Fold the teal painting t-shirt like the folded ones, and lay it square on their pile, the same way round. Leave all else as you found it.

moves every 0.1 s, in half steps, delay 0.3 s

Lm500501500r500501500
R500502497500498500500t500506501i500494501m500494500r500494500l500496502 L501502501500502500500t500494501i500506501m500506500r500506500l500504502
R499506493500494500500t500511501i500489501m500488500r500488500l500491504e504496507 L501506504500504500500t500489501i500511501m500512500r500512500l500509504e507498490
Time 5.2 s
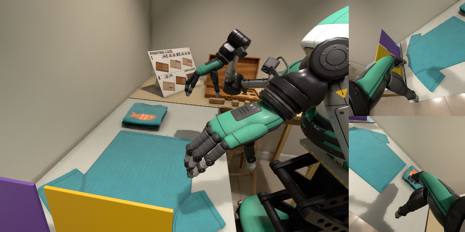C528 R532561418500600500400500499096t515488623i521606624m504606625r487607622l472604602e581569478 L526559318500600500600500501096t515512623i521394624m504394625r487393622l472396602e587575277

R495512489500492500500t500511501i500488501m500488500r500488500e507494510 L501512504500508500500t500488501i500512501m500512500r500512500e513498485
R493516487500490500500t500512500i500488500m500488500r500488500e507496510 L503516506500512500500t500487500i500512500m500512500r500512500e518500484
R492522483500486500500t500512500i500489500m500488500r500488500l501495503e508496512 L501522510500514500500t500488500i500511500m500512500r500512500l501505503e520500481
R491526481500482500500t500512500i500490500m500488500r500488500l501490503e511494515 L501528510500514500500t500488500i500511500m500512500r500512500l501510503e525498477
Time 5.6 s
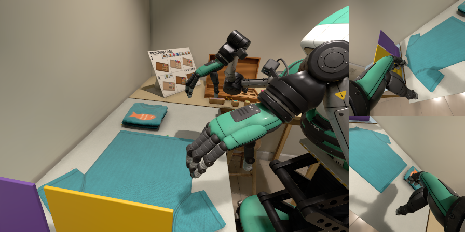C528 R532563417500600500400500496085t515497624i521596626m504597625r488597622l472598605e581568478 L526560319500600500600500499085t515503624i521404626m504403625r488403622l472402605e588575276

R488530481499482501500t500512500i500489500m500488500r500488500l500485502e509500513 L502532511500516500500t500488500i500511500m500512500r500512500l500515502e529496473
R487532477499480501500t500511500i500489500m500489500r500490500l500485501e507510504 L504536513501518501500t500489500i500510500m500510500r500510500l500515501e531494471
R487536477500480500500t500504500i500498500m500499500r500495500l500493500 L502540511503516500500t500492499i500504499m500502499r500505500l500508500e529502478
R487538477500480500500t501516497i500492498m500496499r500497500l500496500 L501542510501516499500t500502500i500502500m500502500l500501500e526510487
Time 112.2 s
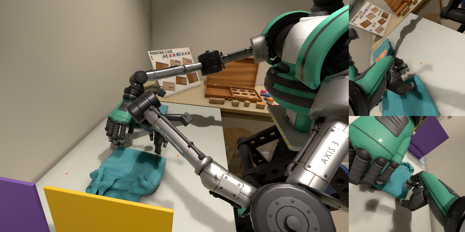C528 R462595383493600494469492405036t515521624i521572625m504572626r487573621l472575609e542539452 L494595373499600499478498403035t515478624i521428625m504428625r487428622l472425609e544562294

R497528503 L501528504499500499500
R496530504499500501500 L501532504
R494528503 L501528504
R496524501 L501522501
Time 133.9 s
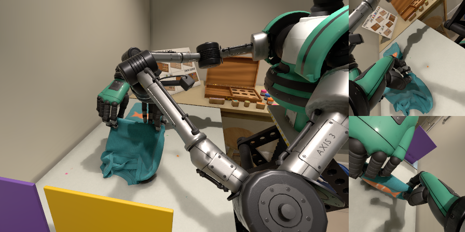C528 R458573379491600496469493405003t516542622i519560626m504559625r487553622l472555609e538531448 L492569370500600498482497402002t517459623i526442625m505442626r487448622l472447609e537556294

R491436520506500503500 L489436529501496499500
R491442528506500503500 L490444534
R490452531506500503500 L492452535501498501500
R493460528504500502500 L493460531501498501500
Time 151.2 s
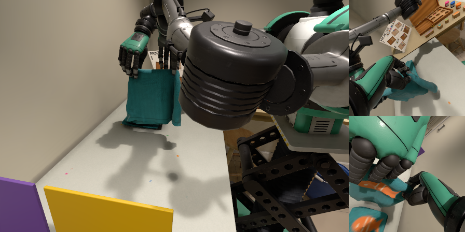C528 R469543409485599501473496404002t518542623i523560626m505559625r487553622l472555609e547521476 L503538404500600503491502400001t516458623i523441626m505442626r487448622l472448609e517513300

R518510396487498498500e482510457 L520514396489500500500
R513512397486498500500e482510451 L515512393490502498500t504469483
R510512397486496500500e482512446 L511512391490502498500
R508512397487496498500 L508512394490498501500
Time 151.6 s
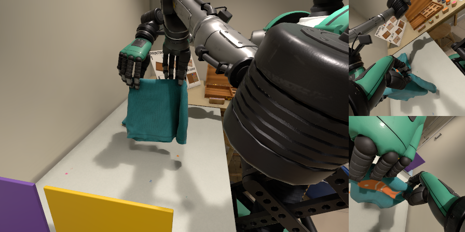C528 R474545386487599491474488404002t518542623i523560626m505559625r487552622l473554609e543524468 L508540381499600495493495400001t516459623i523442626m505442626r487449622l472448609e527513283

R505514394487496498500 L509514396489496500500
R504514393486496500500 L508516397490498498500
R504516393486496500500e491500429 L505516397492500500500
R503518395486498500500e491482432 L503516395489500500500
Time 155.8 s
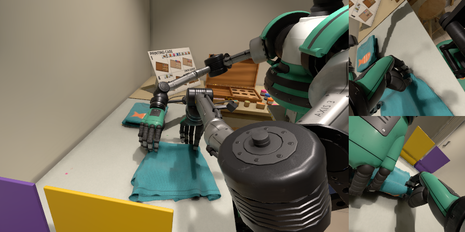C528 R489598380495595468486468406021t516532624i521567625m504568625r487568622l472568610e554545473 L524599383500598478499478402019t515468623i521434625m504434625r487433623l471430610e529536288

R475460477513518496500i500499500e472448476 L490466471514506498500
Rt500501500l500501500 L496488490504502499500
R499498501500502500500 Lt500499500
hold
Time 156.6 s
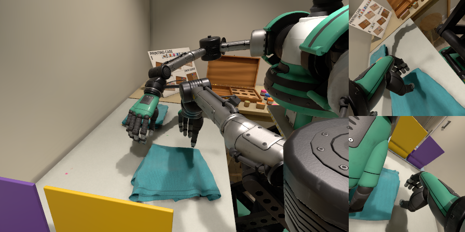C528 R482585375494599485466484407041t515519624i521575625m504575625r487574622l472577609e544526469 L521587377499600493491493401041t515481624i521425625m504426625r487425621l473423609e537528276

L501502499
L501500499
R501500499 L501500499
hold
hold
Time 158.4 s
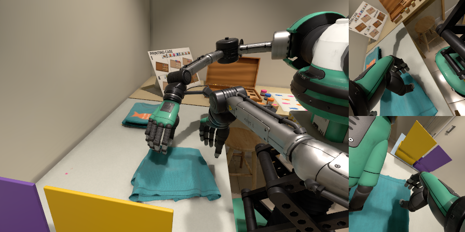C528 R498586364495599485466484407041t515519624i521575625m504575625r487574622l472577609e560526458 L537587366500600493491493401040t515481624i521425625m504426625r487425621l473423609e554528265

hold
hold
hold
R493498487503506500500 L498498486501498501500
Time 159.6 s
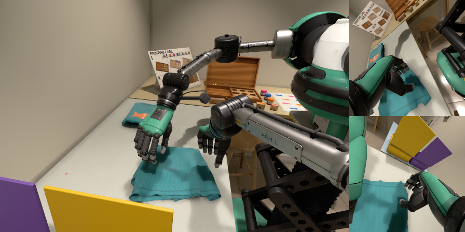C528 R492586353496600492450491414041t515519624i521575625m504575625r487574622l472577609e554522443 L535588354500600498497498400040t515481624i521425625m504426625r487425621l473423609e564523256

R469534458506520497500e513542411 L490528466506494500500
R476530468504516499500e518534423 L494526476506496500500
R484524480504510499500 L498520483
R490514490503506500500 L497510491
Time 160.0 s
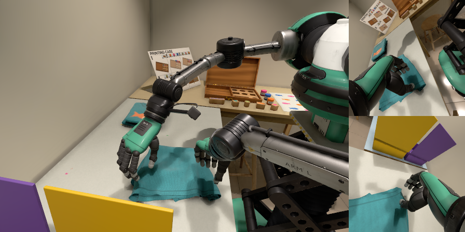C528 R483590341500600499435499424041t515519624i521575625m504575625r487574622l472577609e553525423 L532591344500600503503503400040t515481624i521425625m504426625r487425621l473423609e573518251

hold
L501500501
hold
hold
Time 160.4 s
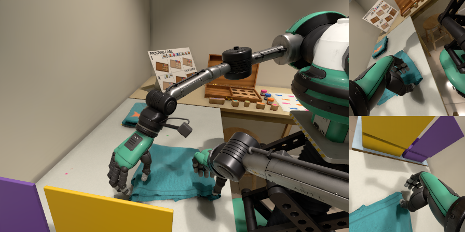C528 R480595336502600502429502430041t515519624i521575625m504575625r487574622l472577609e556530409 L531596339500600505505505400040t515481624i521425625m504426625r487425621l473423609e575518250

R500500500
L500498503
hold
L500498503
hold
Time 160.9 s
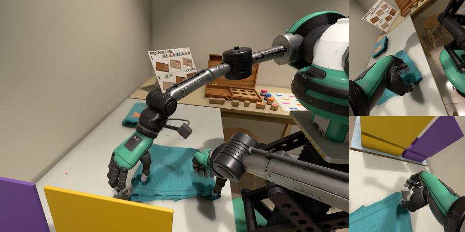C528 R479595336501600502429502430041t515519624i521575625m504575625r487574622l472577609e556530409 L531596340500600505505505400040t515481624i521425625m504426625r487425621l473423609e575518250

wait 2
R501506501 L500506500
R503514503 L501514501
R503522503 L504522502
R504528502499500499500 L507528502
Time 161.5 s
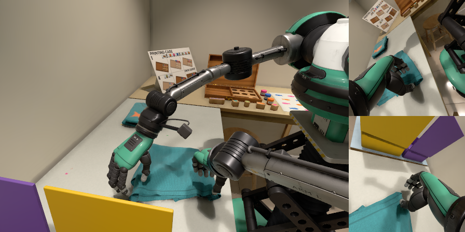C528 R479595336501600502429502430041t515519624i521575625m504575625r487574622l472577609e556530409 L531596340500600505505505400040t515481624i521425625m504426625r487425621l473423609e575518250

R506530500 L506528503
R504528502 L504526504
R503524500 L506522503
R503516500 L504516502
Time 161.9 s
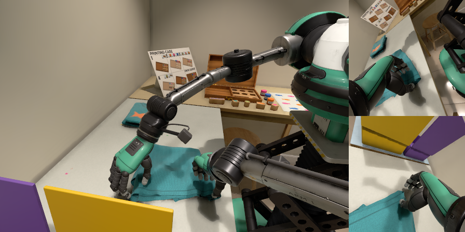C528 R480600337502600501429502430041t515519624i521575625m504575625r487574622l472577609e557532408 L532600340500600505505505400040t515481624i521425625m504426625r487425621l473423609e574519251

R503508500
L500502500500498500500
hold
Rt500503500i500499500m500499500r500496500l500496500
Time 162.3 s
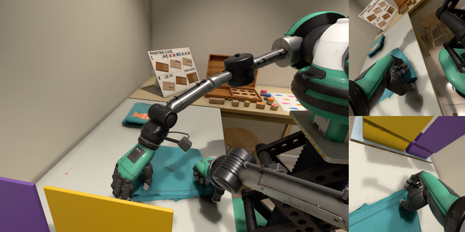C528 R481605337502600501429502430041t515519624i521575625m504575625r487574622l472577609e558535407 L533605341500600505505505400040t515481624i521425625m504426625r487425621l473423609e572521251

Rt500507500i500497500m500498500l500495500
Rt500509499i500496500m500497500r500496500
R501502499i500496500r500497500l500497500 L501502501i499501500
R500504500t500503500m500497500r500497500l500497500 L501504501
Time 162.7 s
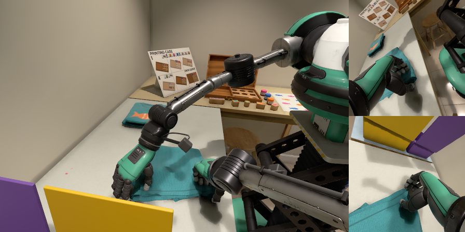C528 R481606337502600501429502430040t515520624i521575625m504575625r487574622l472576609e558535407 L533605341500600505506505400040t515481624i521425625m504426625r487425621l473423609e572522251

R500506500t500500501r500497500l500496500 L500504500
R500506500r500497500 L500504500
R500506500t500499500i500499500m500498500r500497500l500497500 L500506500i501500500
hold
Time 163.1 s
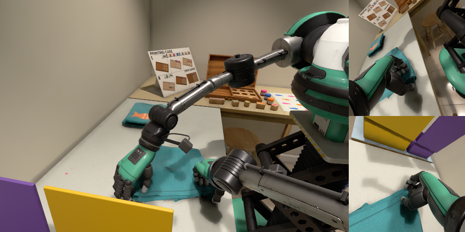C528 R481606337502600501429502430028t515528623i521570625m504571625r487569622l472571609e559535406 L533606341500600505506505400040t515481624i521426625m504426625r487425621l473423609e572522252

Rr500498500l500498500 Lm500500501
hold
Lt499500500m500499501
Rt500498501
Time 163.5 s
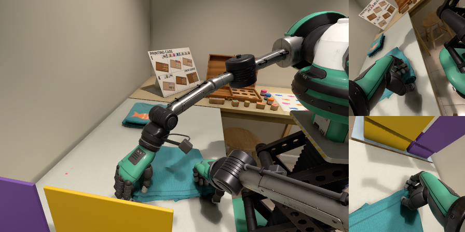C528 R481606336502600501429502430026t515527623i521569625m504569625r487565622l472567609e559535405 L533606341500600505506505400040t516481624i521426625m504426625r487425621l473423609e572522252

R499506501 Lm500500501l500501500
R500506503r500501500l500501500 L500504500t499496500i500504500m500504500r500504500l500504500
Ri500501500m500501500r500503500l500503500 L500504503
Rt501497500r500506500l500506500 L500506503t500499500i499500500m500501500r500505500l500505500
R500506503 Lt501486497i500507499m500504499r500505500l500505500
Rt500495501 Lt503474493i500513497m500507498
R500506503 L500504500t503472491i500515496m500508498r500503500
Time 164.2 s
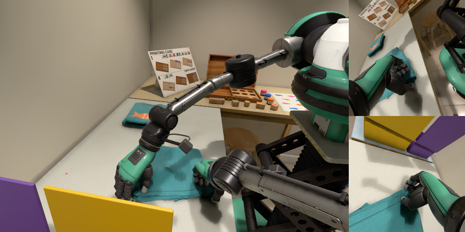C528 R481606337502600501429502430026t514528624i521569625m504569625r487565622l472567609e559535406 L533606342500600506506506400035t515478624i521428625m504429625r487428621l473426609e572522252

Rt501494501 Lt501486495i500510497m500506499r500504500l500504500
Rt501494501 Lt499501501i500503500m500503500r500505500l500505500
Rt501493501 Lt499506503i500501501m500501501l500505500
Rt500498501i500498500m500497500r500497500l500497500 Lt499506503r500504500l500504500
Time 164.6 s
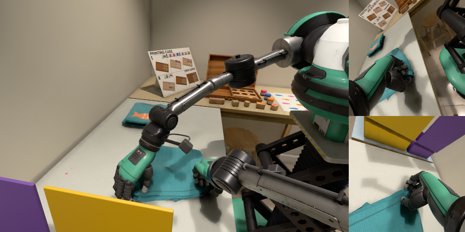C528 R481606337502600501429502430027t515527623i521570625m504569625r487570622l472572609e559535406 L533606342500600506506506400005t517457619i521439623m504435623r487433621l473431609e572522252

Rt500502501i500496500m500496500r500496500l500496500 L500504500t499505503i500500501m500501501
R503506503 L500506503t499505502i500499501r500502500l500502500
Rt500505499r500495500l500495500 Lr500502500l500502500
R500508503t502518494i500491497m500495498r500495500l500495500 Lt500503501m500500501r500502500l500502500
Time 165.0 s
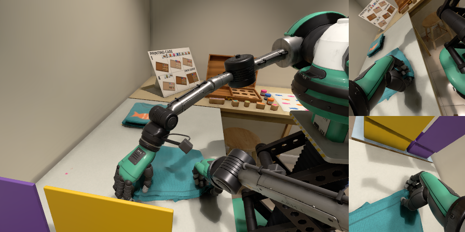C528 R481606337502600501429502430028t515526624i521569625m504569625r487569622l472571609e559535406 L533606342500600506506506400008t516461621i521439624m504437624r487439621l473437609e572522252

Rt503527490i499486496m500492497 L500504500t500503501
Rt502519493i499490497m500494498 Lr500501500
R497502500499500501500t501506499i500497500r500498500l500498500 Lr500501500l500501500
Rt500500501i500499500m500499501r500497500l500497500
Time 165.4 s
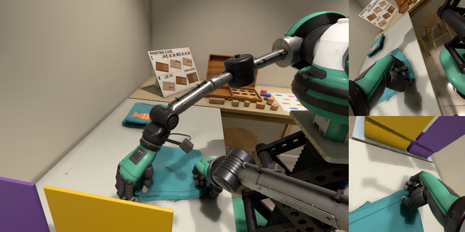C528 R482606337502600501429502430017t515532623i521564624m504565625r487563622l472565609e558535407 L533606343500600506506506400010t515465623i521441624m504439624r487441621l472440609e571523252

R500502503t501510497i500493498m501496500r500497500l500497500 L500506500t500497499i500500501m500501500
R501504501t502514494i500490497m501495499r500497500l500497500 L500506503t501490497i500503499m500502500
R501506501t501512495i500491497r500497500 L498506504t501484495i500506498m500504499r500501500
R501506501t501508497i500492498l500498500 Lt501488496m500503500l500501500
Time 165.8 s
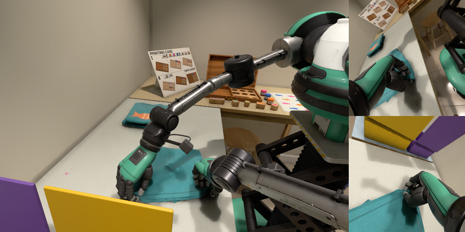C528 R481607337501600500429501430001t516543620i521559623m504559623r487560622l473562609e558536407 L533606343500600505506505400012t515466624i521440624m504440624r487443621l472441609e571523252

Rt500505499i499494499m500497500r500498500l500498500 L500504500t501491497
Rt500501500i499496499m500498500 Lt501493498i500503500r500501500
Rt500498501i500497500r500498500l500498500 Lt500496499i500502500m500501500l500501500
Rt499497501i500498500m500499500 Lt500498500i500501501m500500501r500501500
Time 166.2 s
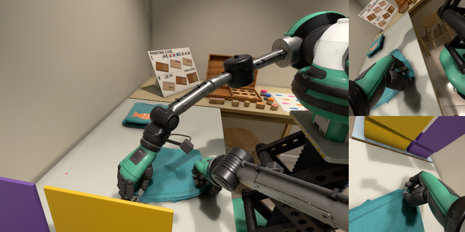C528 R481607337501600500429501430000t516544620i521559624m505558624r487556622l473559609e558536408 L533606344500600505506505400004t516461622i521443623m504442624r487444621l472442609e571523252

Rt499496502i500499500 Lt500499500r500501500l500501500
Rt499496501m499500500 Lt500499500i500499501l500501500
Rt499496501i500501500 Lt500499500r500502500l500502500
Rl500499500 Lt500499500i500499500
Rt500506499i500495499m500498500 L500506500t501490497i500504499m500503500
R501506504t502518493i500489496m501495498 L500506503t502478491i499510496m500506498
Rt504527486i499483493m501492496 L500504506t504468484i499516493m500509496
Rt504526486i499483493m501491496r500499500l500499500 L500506503i499516493r500501500l500501500
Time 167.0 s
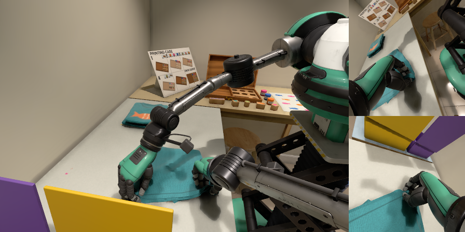C528 R481607337501600500429501430002t516540622i521558624m504557624r488554622l473556609e558536408 L533606344499600506506506400005t516463624i521444624m504443624r487447621l472445609e571523252

Lt504469484
R500508503t504526486r500499500 L500504500i498517493m501508497r500501500l500501500
R501508501i498482493r500498500l500499500 Lt504469484m501509497r500501500l500501500
Rm500491496
Rl500499500 Lt505468483i502519492r500501500l500501500
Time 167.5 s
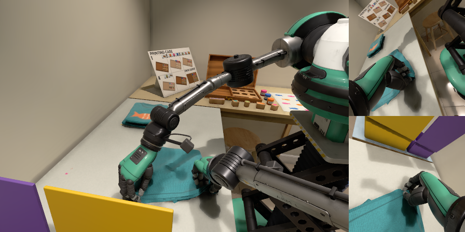C528 R482607337501600500429501430000t516544621i522557624m505555624r487553622l473555609e558536409 L533606344500600506506506400001t516460623i521444624m504445624r487447621l472445609e570523253

Rt504527485 Lm500509496r500501500l500501500
Ri500481492r500499500l500499500
Li494517493r500501500l500501500
R498504507 L500502500t503467483m501510496
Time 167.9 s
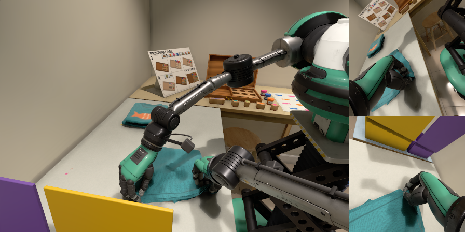C528 R482606337501600500429501430000t515544622i520557625m504554624r487552622l473554609e558536409 L533606344500600506506506400001t516460623i520444625m504445624r487448621l472446609e570524253

R498494510 L500494503r500502500l500501500
R498480513 L497482506500502500500i495517492
R499464517500498500500 L497466511t504466482i496518491m501511495l500501500
R502452520 L498454516499502501500i497519491r500501500
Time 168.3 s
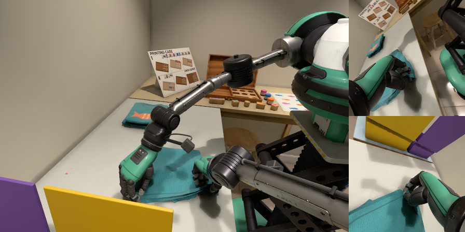C528 R482606337501600500429501430000t514544622i518557625m504554624r487551622l473553609e558536409 L533606344500600505506505400000t516461623i525446625m503445625r487449621l472448609e570524253

R501448521501498501500 L497452517
R499452517 L498456516500502500500
R500462514 L498464513
R500472511499498499500 L497476508
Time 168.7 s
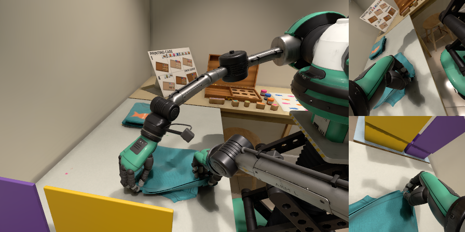C528 R482600341501600500430501429000t514544621i518557625m504554624r487551622l473553609e555533417 L532599347499600505504505400000t513460623i516445625m502446625r487451622l472449609e570522252

R500486506 L497488506500502500500l500501500
hold
hold
L501500499
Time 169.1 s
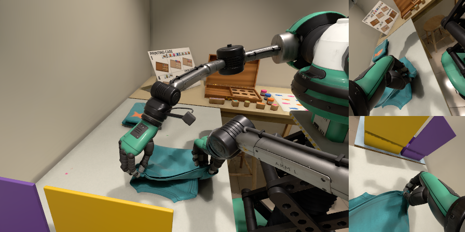C528 R482591344500600501430501428000t514544621i518557625m504554624r487551622l473553609e554529423 L532592349499600505504505400000t514460623i520445625m502446625r487451622l472449609e570521253

hold
hold
R500500503
hold
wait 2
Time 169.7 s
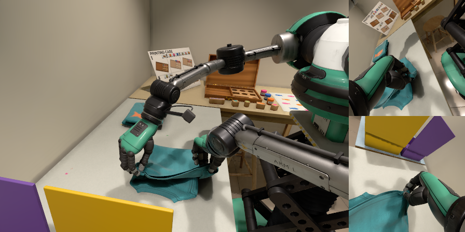C528 R482591344501600500430501428000t514544621i518557625m504554624r487551622l473553609e554529423 L532591349499600505503505400000t514460623i520445625m502446625r487451622l472450609e569521253

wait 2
R502486511 L502490511
R505474523e495480532 L504480521
R505464534 L503476527
R507458540 L505474531500502500500
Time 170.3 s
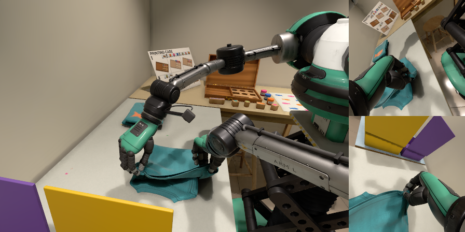C528 R482591345501600500431501428000t514544621i518557625m504554624r487551622l473553609e554529423 L532591349500600505503505400000t514460623i520445625m502446625r487451622l472450609e569521253

R507454546500502500500 L506470538
R510454551 L506468541501502499500
R509454557500502500500 L508470544
R509452563 L507470548500502500500
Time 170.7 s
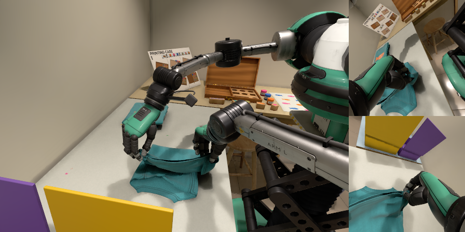C528 R483582352500600500430500428000t514544621i518557625m504554624r487551622l473553609e553525432 L533586356500600505502505400000t514460623i520445625m502446625r487451622l472450609e566522255

R510452570500502500500 L508470553500504500500
R513454575499504501500e522476573 L511470556497504500500e453508538
R519454581497506500500e527474576 L512472560497504500500
R523456586497508500500 L512474563496504501500
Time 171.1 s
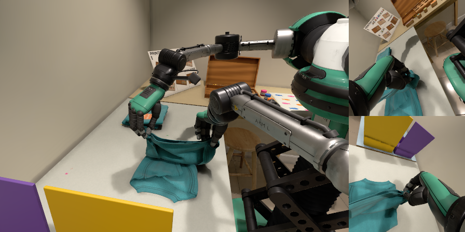C528 R485572365499600500429500429000t514544621i518557625m504554624r487551622l473553609e555521446 L534579366500600505500505400000t514460623i520445625m502446625r487451622l472450609e560525259

R523464588499510501500 L515478566494504500500
R521474590499510501500m501491496 L515484568494502500500
R524494593499510501500 L516500570493500501500
R525514594499512501500e560504567 L519514573493500501500
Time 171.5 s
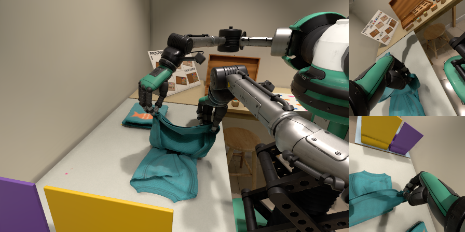C528 R489563383497600499425497433000t514544621i518557625m504554624r487551622l473553609e561516463 L537573379500600502497502400000t514459623i520445625m502446625r487451622l472450609e549528269

R525530594499512501500e563506562 L519528576493500501500
R525540591499512501500e566514556 L520536574493500501500
R525546589499512501500e565518549 L522542573493500501500
R524544581499512501500e561512542 L520544571493500501500
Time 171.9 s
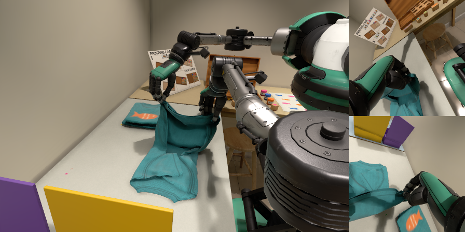C528 R494562403495600497420495440000t514544621i518557625m504554625r487551622l473553609e573516478 L541575394501600496497496400000t514459623i520444625m502446625r487451622l472450609e538531286

R523542574499512501500 L519544567494500500500
R523542569500512500500 L516544561496500501500e496514572
R521542563500510500500 L514546553496500501500
R518542557500508500500 L513546546496500501500
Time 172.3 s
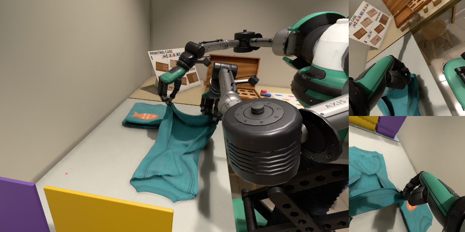C528 R500572422493600496415492448000t514544621i518557625m504554625r487551622l473553609e587519489 L545584410500600490496490401000t514459623i520444625m502446625r487451622l472450609e533536305

R514544553500508500500 L511546541496500501500
R510540546499508501500 L509544538496500501500
R510536537499506501500 L507538534496500501500
R512528530500504500500 L506528527497500500500
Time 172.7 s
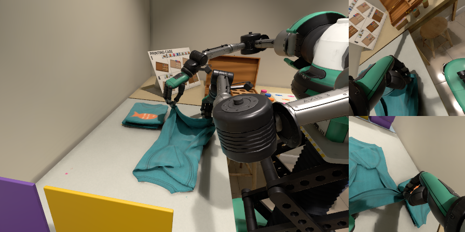C528 R504581435493600497412492454000t514544621i518557625m504554625r487551622l473553609e597521494 L548594421500599486496486401000t514459623i520444625m502446625r487451622l472450609e533539319

R508516517 L504514516
hold
hold
hold
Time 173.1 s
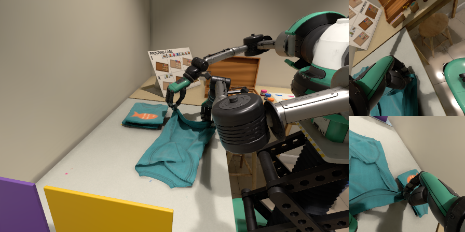C528 R506589443492600496410491458000t514544621i518557625m504554625r487551622l473553609e603523495 L549601428500598482496482402000t514459623i520444625m502446625r487451622l472450609e535543329

hold
hold
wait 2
R504500507 L505502509497500500500
R508500517500502500500 L509504519493500501500
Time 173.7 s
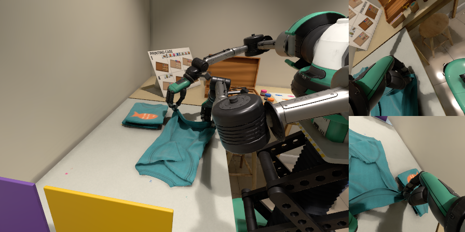C528 R506589443492600496410491458000t514544621i518557625m504554625r487551622l473553609e603523495 L550601428500599483496483402000t514459623i520444625m502446625r487451622l472450609e535543329

R510502526 L513504529490500501500
R512504533 L514506536490500501500
R514504536 L514506539489500502500
R513504534 L513506537487500501500
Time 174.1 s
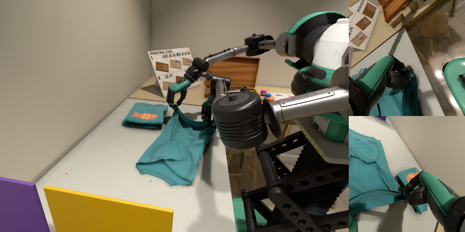C528 R507589445492600496409491459000t514544621i518557625m504554625r487551622l473553609e605523496 L551602431500598480497480402000t514459623i520444625m502446625r487451622l472450609e536543333

R512504527 L512504530490500501500
R509502522 L508502523494500500500
R505500511 L505502511
L503500503
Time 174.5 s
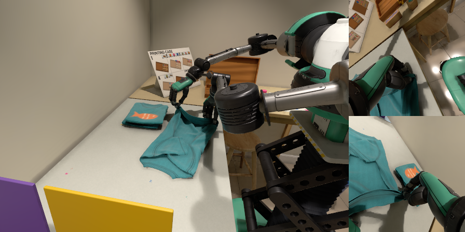C528 R510590453492600496409491459000t514544621i518557625m504554625r487551622l473553609e609522497 L554603439499596471497471404000t515459623i520444625m502446625r487451622l472450609e540542345

L500500500501500501500
hold
hold
hold
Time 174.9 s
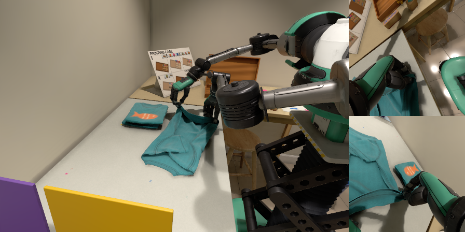C528 R511590455492600496409491459000t514544621i518557625m504554625r487551622l473553609e611521498 L555604441499595469497469405000t515459623i520444625m502446625r487451622l472450609e542542350

R501498501 L499500501t505468483
R500498503 L496500504t504477489i500513494m502504497r500496500l500495501
R500498503 L496492504t501498498i501499499m501494500r500489500l499488501
L499482501504500502500t500512501i501490500m501488500r500485501l500482500
L500464497511500500500t500515501i501489500m501488500r501490500e482486478
